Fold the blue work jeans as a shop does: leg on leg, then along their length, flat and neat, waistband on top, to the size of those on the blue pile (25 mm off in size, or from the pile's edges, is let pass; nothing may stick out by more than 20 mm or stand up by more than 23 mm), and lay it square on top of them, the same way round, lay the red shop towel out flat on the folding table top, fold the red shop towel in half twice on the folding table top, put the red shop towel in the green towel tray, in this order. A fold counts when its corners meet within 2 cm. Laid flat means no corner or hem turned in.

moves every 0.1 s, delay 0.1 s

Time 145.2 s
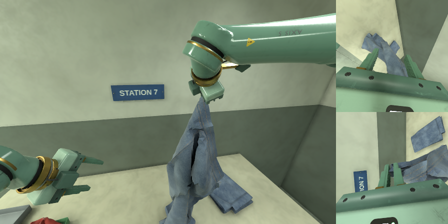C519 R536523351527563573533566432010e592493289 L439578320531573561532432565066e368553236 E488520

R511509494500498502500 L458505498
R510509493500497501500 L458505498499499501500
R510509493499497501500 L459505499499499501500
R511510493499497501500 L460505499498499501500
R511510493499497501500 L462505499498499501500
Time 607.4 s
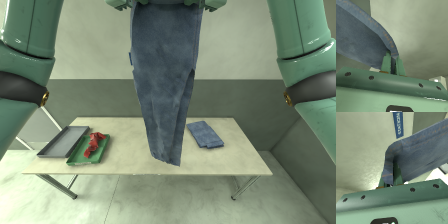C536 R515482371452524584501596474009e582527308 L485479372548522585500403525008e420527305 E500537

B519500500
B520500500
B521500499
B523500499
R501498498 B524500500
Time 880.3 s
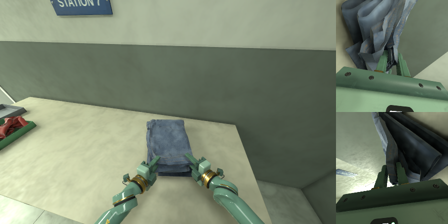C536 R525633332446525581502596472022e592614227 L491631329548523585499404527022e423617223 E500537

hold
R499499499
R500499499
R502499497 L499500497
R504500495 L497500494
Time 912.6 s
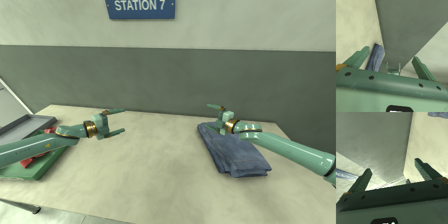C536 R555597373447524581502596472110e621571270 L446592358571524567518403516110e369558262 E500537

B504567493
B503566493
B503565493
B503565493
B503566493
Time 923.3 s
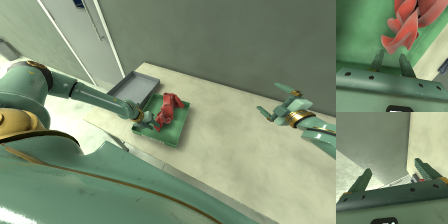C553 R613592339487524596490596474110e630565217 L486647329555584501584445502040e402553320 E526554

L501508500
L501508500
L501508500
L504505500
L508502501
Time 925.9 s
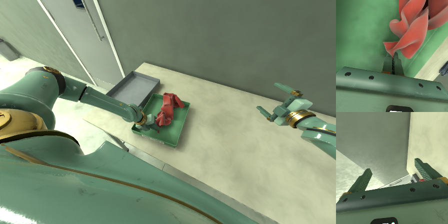C554 R613592339487524596490596474110e630565217 L488654329555583501583445502003e406558321 E526554

hold
hold
hold
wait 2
L500492500
L500483500
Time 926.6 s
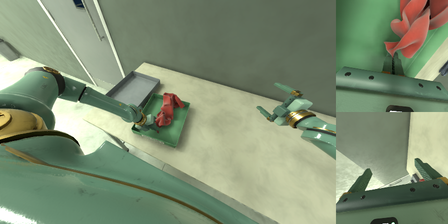C554 R613592339487524596490596474110e630565217 L488653329555583501583445502003e405557321 E526554

L500478500
L500479499
L500479500
L500480500
L499480499
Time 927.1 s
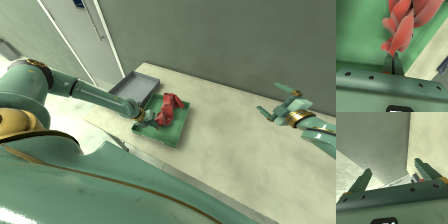C554 R613592339487524596490596474110e630565217 L488642329555583501583445502003e401551320 E526554

L499481499
L500488499
hold
L500500500
hold
hold
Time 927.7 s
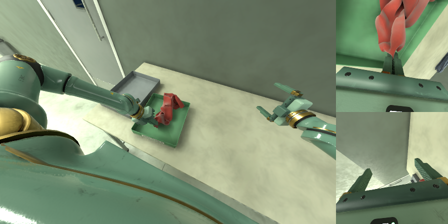C554 R613592339487524596490596474110e630565217 L487637329555583500583445502003e399548319 E526554

hold
L501485505500500499500
L502471510500500497500
L504464510500500496500
L504464510500500495500
L505463510500500495500
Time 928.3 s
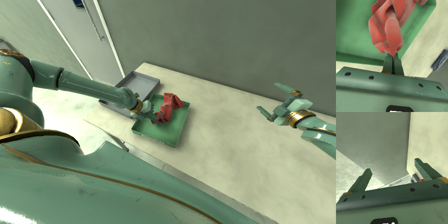C553 R613592339487524596490596474110e630565217 L488625333559581501581441502003e395542317 E526554

L505462510500499495500
L504463508500499496500
L504465508501500496500
L504466508500500495500
L504465509500500495500
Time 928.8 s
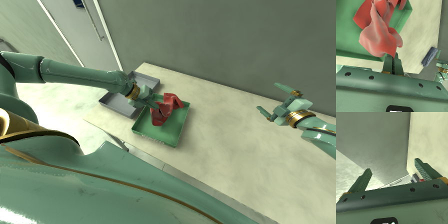C553 R613592339487524596490596474110e630565217 L490606338565576502576435502003e390538312 E526554

L504465508500500495500
L504465508500500495500
L504464507500500495500
L504464506500499495500
L505464506501499494500
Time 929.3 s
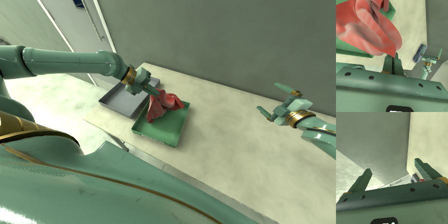C554 R613592339487524596490596474110e630565217 L492587342571570502570428503003e388535309 E526554

L505463506501500494500
L504462506500500493500
L503462505500499493500
L503462504501499493500
L504462503501500494500
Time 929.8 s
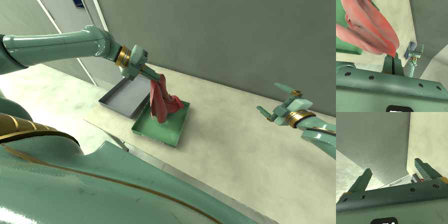C554 R613592339487524596490596474110e630565217 L494567345579561504561421503003e386534307 E526554

L504461504500500494500
L505460504500499493500
L505460504501499493500e502492500
L504461504501500493500
L503462505501500493500
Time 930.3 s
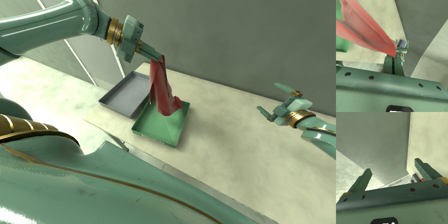C554 R613592340487524596490596474110e630565217 L496547347585552506552415503003e387531308 E526554

L503463505500499494500
L504463505500499494500
L504463504501500493500
L504461503501499493500e504491502
L506460501501499494500
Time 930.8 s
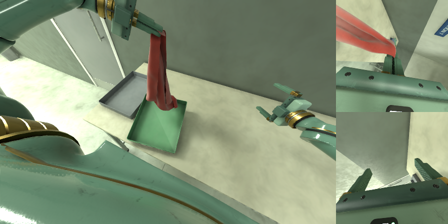C554 R613592340487524596490596474110e630566217 L498527350591542506542409503003e389527310 E526554

L510458499501499495500
L514456498501499495500
L516457497501499495500
L518460496501499494500e513482507
L519462496501499494500
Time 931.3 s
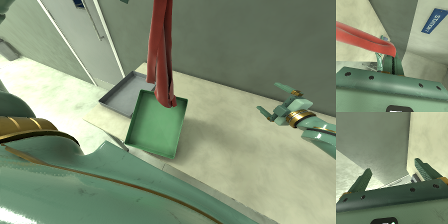C554 R613591339487524596490596474110e630565217 L504505350594534508534406503003e396518314 E526554

L519466496501499494500
L519476495501499495500
L519484495501499495500
L521490493501499497500
L524494492
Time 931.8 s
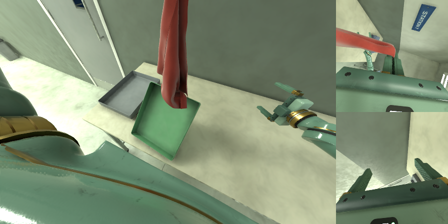C554 R612591339487524596490596474110e630565217 L515491348596526510526403502003e403511318 E526554

L527495491e516484505
L530495490
L532495489
L535496488
L538497487e527479503
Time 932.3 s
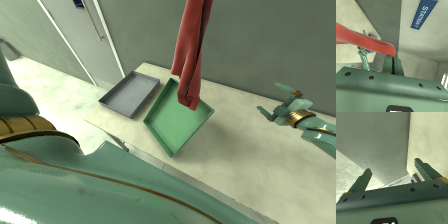C554 R613592339487524596490596474110e630565217 L531490343596526510526403502003e414503321 E526554

L540498485
L540498485
L538498486e530479498
L523498491
L507498496
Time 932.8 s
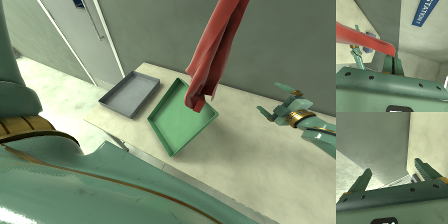C554 R612591339487524596490596474110e630565217 L551489336596526510526403502003e428492321 E526554

hold
hold
hold
hold
L500499499
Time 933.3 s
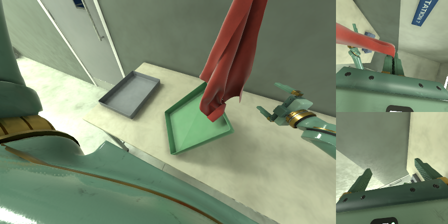C554 R612591339487524596490596474110e630565217 L552489336596526510525403502003e428492321 E526554

hold
E492494
E468477
E438454
E414437
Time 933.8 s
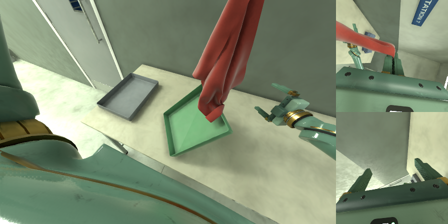C551 R605592346481524595492596474110e631566225 L545490338595526517525403504003e423493315 E522552

E411434
E429448
hold
hold
hold
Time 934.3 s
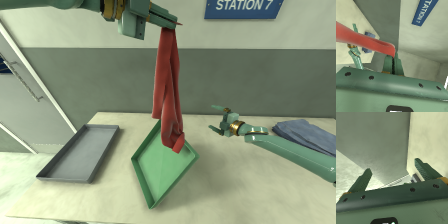C535 R557598372447524581502596472110e625571269 L503495343582526551522403513003e398498277 E501536

hold
hold
hold
hold
hold
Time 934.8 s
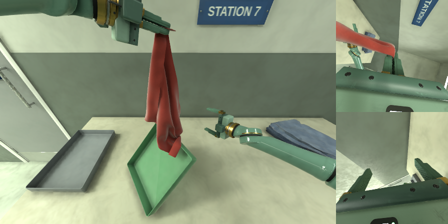C535 R555598373446524581502596472110e624571270 L502495343582526552522403513003e397498276 E500535

hold
hold
hold
hold
hold
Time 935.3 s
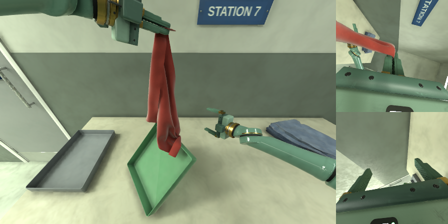C535 R555598373446524581502596472110e624571270 L502495343582526552522403513003e397498276 E500535

hold
hold
hold
hold
hold
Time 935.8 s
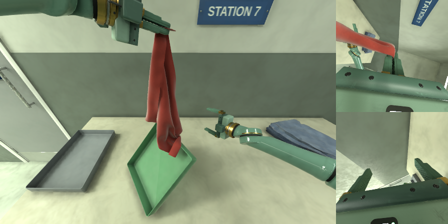C535 R555598373446524581502596472110e624571270 L502495343582526552522403513003e397498276 E500535

hold
hold
hold
hold
hold
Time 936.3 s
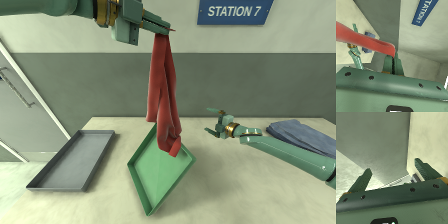C535 R555598373446524581502596472110e624571270 L502495343582526552522403513003e397498276 E500535

hold
hold
hold
hold
hold
hold
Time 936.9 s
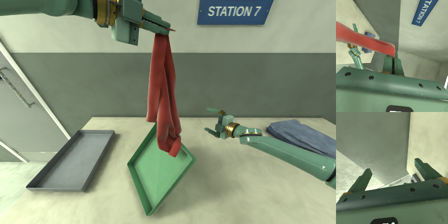C535 R555598373446524581502596472110e624571270 L502495343582526552522403513003e397498276 E500535

hold
hold
hold
hold
hold
hold
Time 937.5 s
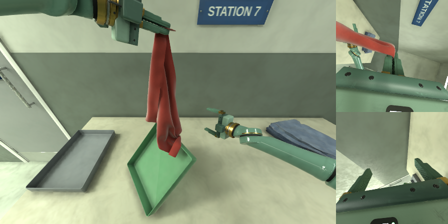C535 R555598373446524581502596472110e624571270 L502495343582526552522403513003e397498276 E500535

hold
hold
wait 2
R497499499501494499500
R495499498501488499500
R496499499501486499500
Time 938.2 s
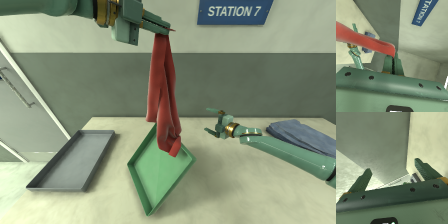C535 R554598373442524578504596473110e625566273 L502495343582526552522403513003e398498276 E500535

R497499499501485498500
R496499498501485498500
R496498498501485498500
R496499498501485498500
R497499499501485498500
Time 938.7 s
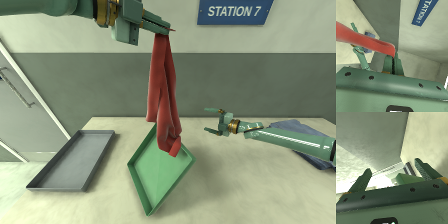C535 R552597372424524560514597478110e622554281 L502495343582526552522403513003e398498276 E500535

R497500498501485498500
R497499497501486498500
R496499497501486498500
R496499497501485498500
R497499498501485498500
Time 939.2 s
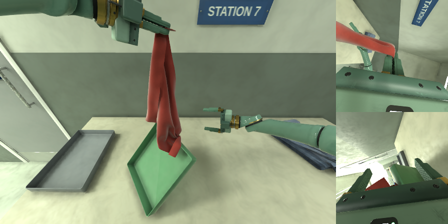C535 R551597371411526538522596485110e615552289 L502495343582526552522403513003e397498276 E500535

R498499498501486498500
R497499497501486498500
R497499497501485498500
R497499498501485498500
R497499498501485498500
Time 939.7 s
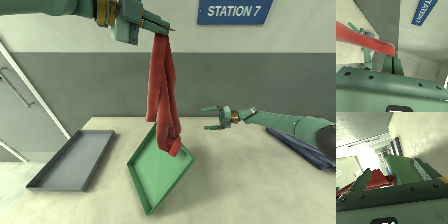C535 R550597370405529514529596494110e602554298 L502495343582526552522403513003e397498276 E500535

R497500497501486499500
R497499497501490500500e452521515
R497498498e470514507
hold
hold
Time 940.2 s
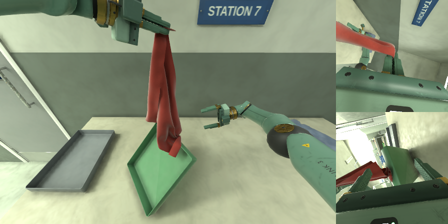C535 R549597370405531498531595500110e585561303 L502495343582526552522403513003e398498275 E500535

hold
hold
hold
hold
hold
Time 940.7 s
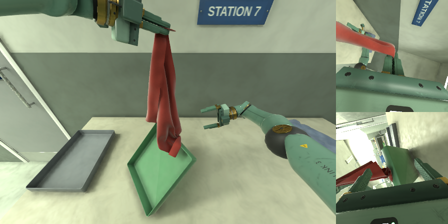C535 R549597370405531498531595500110e585561303 L502496343582526552522403513003e398498276 E500535

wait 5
R506501498496503496500
R511501495493506494500 L501499500
R515500493492508493496 L502500499
R516501492491508492500 L503500499
R516501492491509491500 L501501500500499501500
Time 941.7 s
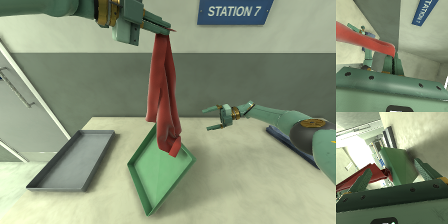C535 R554598368408539503538592488106e601550299 L503496343582526552522403513003e398498276 E500535

R515502492490509491500 L502502501
R516502492490509491496 L504503501500500501500
R516503493490508490500e515487489 L506504502
R515503493490508491500 L506504503
R513504492490509491500e514491489 L506505504500500500500
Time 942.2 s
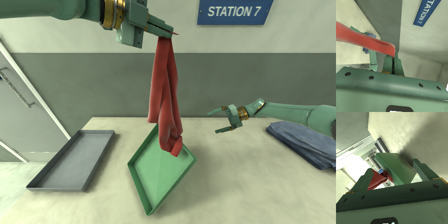C535 R562599364417555509549580465102e611542293 L505498344581527552524404514003e400498277 E500535

R513503492490509491496 L506506504
R512503492490508491500e509492491 L507506504500500501500
R511502492490508491500e508493491 L508507503
R511503491490509490500 L509508504500500501500
R511503491490509491496e507493492 L509509504
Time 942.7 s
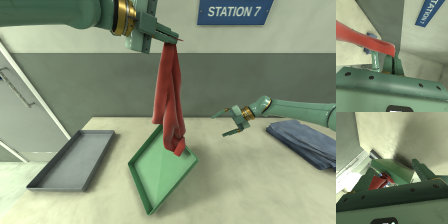C535 R568601361429570510553563443098e616537288 L509502347581528551525404514003e404497280 E500535

R510503492490509491500 L509510505
R509503492490508491500e503496496 L510511505500500500500
R508502491490508491500 L510512505499500501500
R507502490490509491496e502494497 L510512505
R506503491490509491500 L510514505e512499504
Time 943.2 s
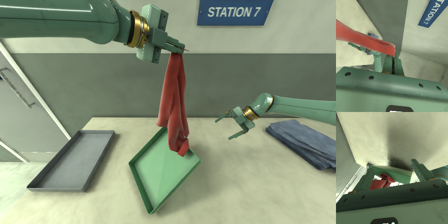C535 R573603356443582507551542425090e618535286 L514509350581530551526405516003e409498284 E500535

R505503492490508491500e498496500 L509514506
R503501491490508491500 L510512504500500501500
R502503490491510492495e500498500 L510515503e507500504
R501501492494512494500 L510516504e514493503
R500502492495514495497e506499494 L509517505
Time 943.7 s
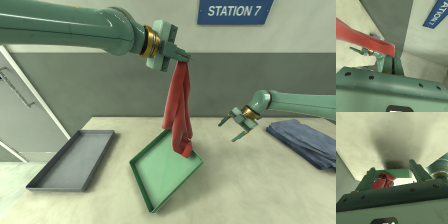C535 R575604352457590501541521411085e618532285 L520517353580531551527405517003e415496286 E500535

R500502493496515496500 L509516505500499501500e517493501
R500503493496515496496e506500494 L508515504e517492501
R500502493497515496500 L507514504500500501500
R500504491496515497497 L507516503
R498503492496515497500 L506516504
